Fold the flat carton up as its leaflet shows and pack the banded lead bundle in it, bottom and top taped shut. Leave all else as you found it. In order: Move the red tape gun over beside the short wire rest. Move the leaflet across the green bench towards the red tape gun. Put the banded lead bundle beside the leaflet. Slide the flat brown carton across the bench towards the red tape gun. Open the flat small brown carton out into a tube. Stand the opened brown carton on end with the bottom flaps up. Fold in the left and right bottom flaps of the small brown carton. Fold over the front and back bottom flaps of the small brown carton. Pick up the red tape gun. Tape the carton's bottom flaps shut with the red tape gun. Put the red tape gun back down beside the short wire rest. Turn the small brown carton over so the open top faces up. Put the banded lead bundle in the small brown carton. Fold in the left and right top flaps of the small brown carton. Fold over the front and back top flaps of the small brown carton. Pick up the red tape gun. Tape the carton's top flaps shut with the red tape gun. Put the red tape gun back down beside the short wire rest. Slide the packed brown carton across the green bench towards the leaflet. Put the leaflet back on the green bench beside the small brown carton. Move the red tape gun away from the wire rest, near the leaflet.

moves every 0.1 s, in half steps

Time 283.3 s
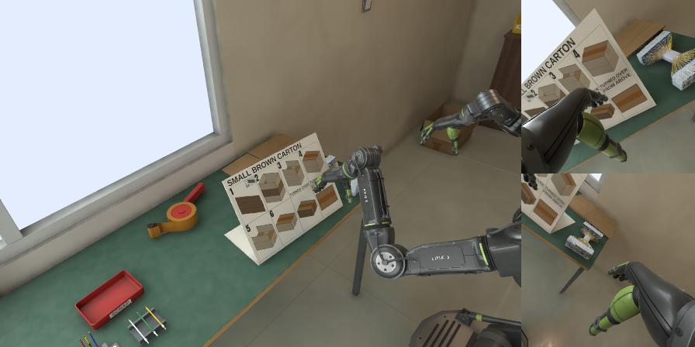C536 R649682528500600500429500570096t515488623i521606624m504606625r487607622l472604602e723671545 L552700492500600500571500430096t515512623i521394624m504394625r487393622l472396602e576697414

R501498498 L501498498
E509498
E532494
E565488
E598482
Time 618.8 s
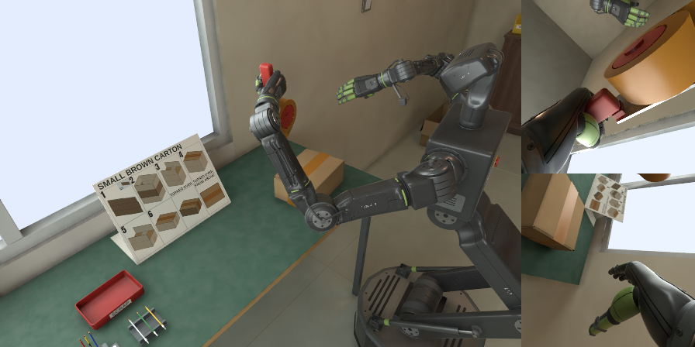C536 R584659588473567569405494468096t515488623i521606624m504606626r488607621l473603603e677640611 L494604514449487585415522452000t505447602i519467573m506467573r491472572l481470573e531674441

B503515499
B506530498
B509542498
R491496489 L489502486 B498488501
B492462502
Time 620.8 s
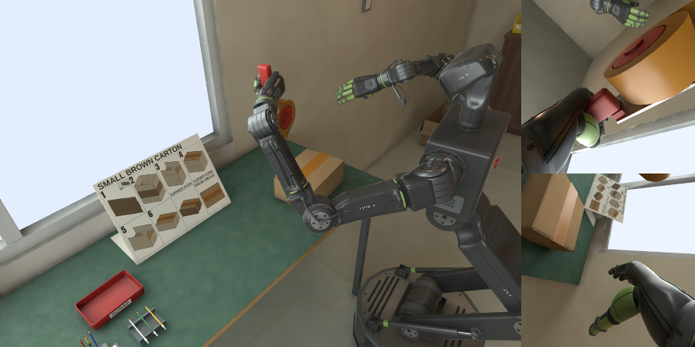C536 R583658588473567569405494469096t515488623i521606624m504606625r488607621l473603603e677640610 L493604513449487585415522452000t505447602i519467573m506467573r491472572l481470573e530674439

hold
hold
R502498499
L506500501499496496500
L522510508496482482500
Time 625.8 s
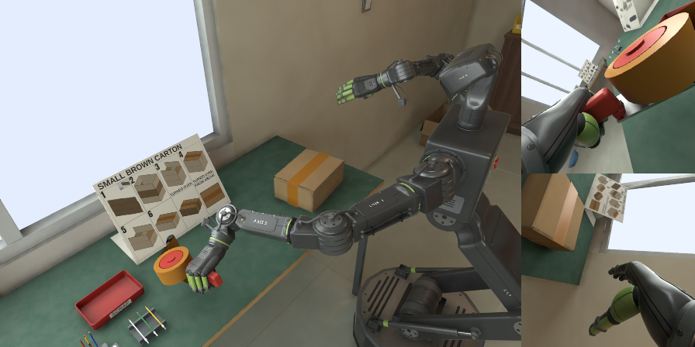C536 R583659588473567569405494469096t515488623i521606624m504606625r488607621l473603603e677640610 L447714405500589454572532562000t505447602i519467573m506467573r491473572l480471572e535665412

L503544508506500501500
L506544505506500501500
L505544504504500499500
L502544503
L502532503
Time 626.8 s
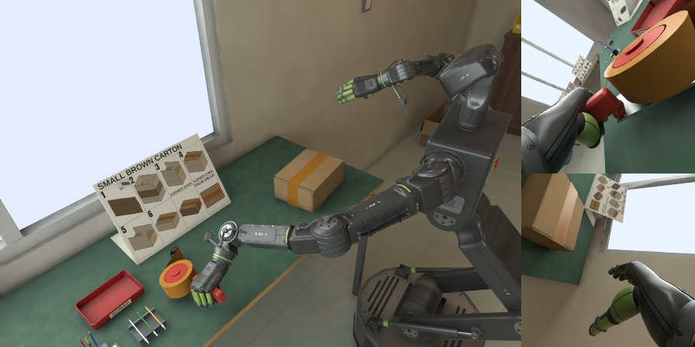C536 R583658588473567569405494469096t515488623i521606624m504606625r488607621l473603603e677640610 L447729406501590457572529563000t505447602i519467573m506467573r491473572l481471573e535672416

hold
Rt500503501i500495501m500497500r500495500l499497502 L503498500t507485488r500500497l502500497
R500508477500492500500t500505502i500492502m500495500r500494500l499496502 Lt503493496i500500499m500500499r500500499l501500498
R495522448499482498500r500494500 Lt500501500i500500501m500499501r500499500l499500500
R491528433498478497500t500505501m500495500r500496500 Lt499502500i500499501m500498502r499498501l499499501
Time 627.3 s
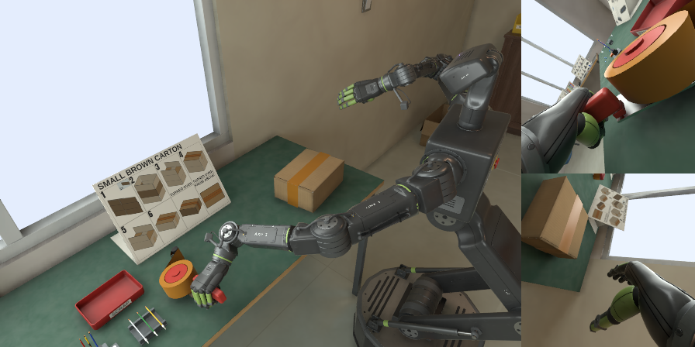C536 R582662580468567566408495461093t516493624i521599626m504601625r488601621l472599605e675641610 L447729406501591458572529563000t504450604i519467574m506468574r491472573l480470574e535672416

R492526431499478496500t499505501i500498500m500499500 Lt499502501i500497502m500497502l499499501
R492526431499476496500t499502500i500500499m500498500 Lt501519513i501489528m499481530r497480529l495480525
R492528431498476497500t500505501i500499500 Lt505530516i503466546m499466543r497454544l493457535
R490526432498476497500t500499500i500501500e459498496 Lt510543516i504459543m499457543r496456540l492446528
R490526432498476497500l501499501 L503492500t510535508i502468521m499472522r499467519l497458509
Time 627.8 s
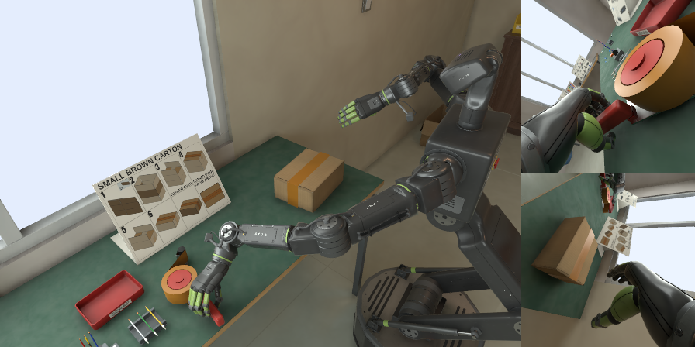C536 R578669561457569557419498442087t515497625i521598626m504599625r488599621l472599605e664641609 L447729406501590457572529563041t510487623i523432622m505431620r487430618l471423610e535672416

R488532426498474497500t500498499 L503474500t512525502i498484505m499485506r500486505l501483499
R486540417498470497500l501500500 L503452500t505502501i499492502m499492503r500492502l502497499
R487540411498468497500l500501500 L504440502500502500500t501492500i499493501m500493502r500494501l501502500
R488540410499468496500 L508440504503504500500t498488500i499495501
R490544412499468496500 L512438506504506499500m500498501
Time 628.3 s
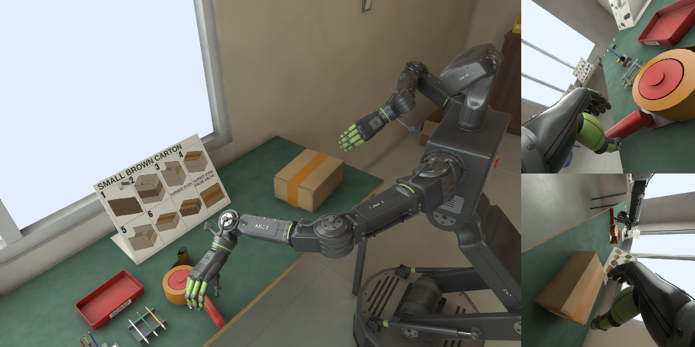C536 R574681537446572543438500421088t515495624i521599626m504599625r488599621l473598605e647645606 L448717407500591458573528562058t516491624i521418625m504418625r487418621l473415609e536667412

R488546413498468497500e434526478 L516438508506508498500t499497500r500499500
R488558426498472497500e442536477 L517436509506508498500i500499500m500499500
R485572445498478497500e455554482 L519436511506508498500
R484588472499486498500 L519438511506510498500
R484598495 L517438509506510498500
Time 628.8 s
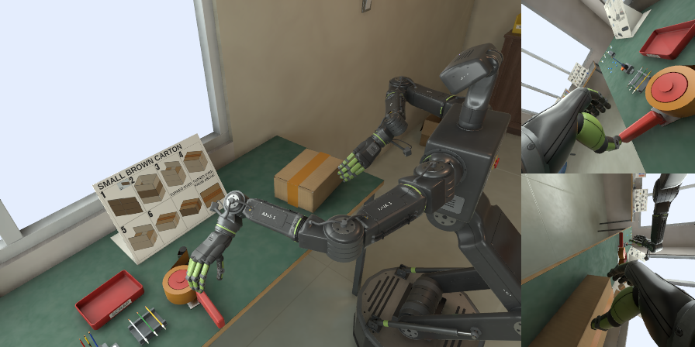C536 R569701522440574531455501411089t515495624i521599626m504599625r488599621l473598606e634657601 L452701409498593463579524557057t515489624i521417625m504417625r487417621l473415609e540661404

R485602509498498501500 L519438508508510497500
R484602515e514568499 L520440510508510497500
R485586517e513552497 L516446508506508498500
R485566514e510540497 L513456507504506499500
R492538509e508526497 L510472503504504499500
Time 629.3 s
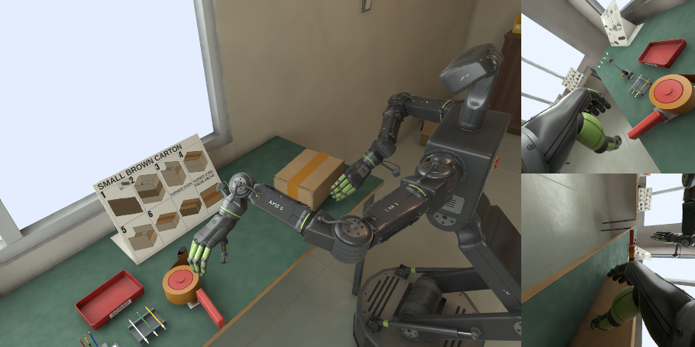C536 R564723525440574530455500411089t515495624i521599626m504599625r488599621l473598606e637674600 L456688412498595468583519552057t515489624i521417625m504417625r487417621l473415609e542658399

Re503512498
L503496500500500500500
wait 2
R501498502
L503498500
L503500500
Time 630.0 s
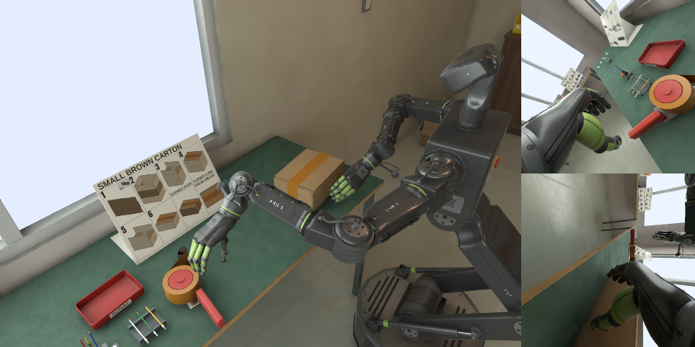C536 R564724526440574530455500411089t515495624i521599626m504599625r488599621l473598606e638676600 L456687412498595469584519552057t515489624i521417625m504417625r487417621l473415609e543657399

hold
hold
hold
R484496515
R465496530 L504496505
R462496532 L515492526503504498500
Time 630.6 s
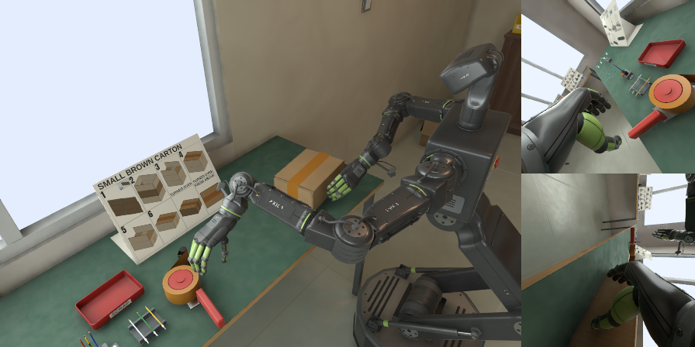C536 R560724529440574530455500411089t515495624i521599626m504599625r488599621l473598606e637674600 L456687412498595469584519552057t515489624i521417625m504417625r487417621l473415609e542657399

R468498527 L525486549506508495500
R469498529t499500500 L530482558508508497500
R469498529 L531482559508508497500e495492504
R471496531 L533486558506510495500
R471496531 L531486557508510494500
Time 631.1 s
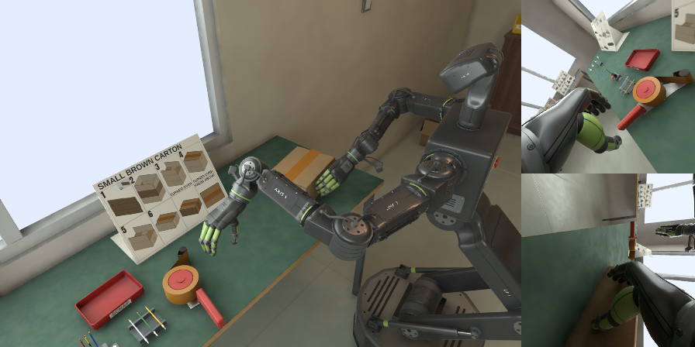C536 R551724536440574530455500411089t515495624i521599626m504599625r488599621l473598606e637669601 L463684427499597475588513546057t515489624i521417625m504417625r487417621l473415609e542656400

R471500528t499500500r499500501 L531488557508508494500
R468500527 L531488559508508494500
R469500529 L532488561508508494500
R469498529 L532486561508508497500
R472498529r500499500 L534484560508510497500
